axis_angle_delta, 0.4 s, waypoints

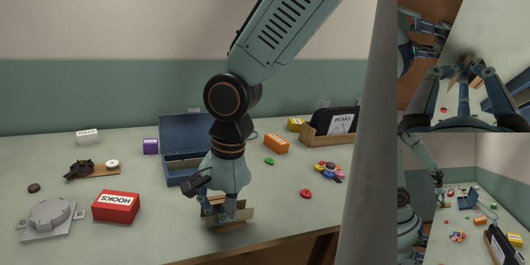R 214 146 33, -1 1 -100, 100 -6 -1, 0, tips 0 -8 145, 5 3 145, -5 3 145. Base. Camera -95 313 386, 84 -31 -44, -33 -94 4

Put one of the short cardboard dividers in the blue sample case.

position: 0.0 0.0 3.8; gripper: 4.0; thumb: 0.0 2.9 -2.1; index: -3.4 -2.0 -3.4; middle: 3.2 -1.9 -3.3
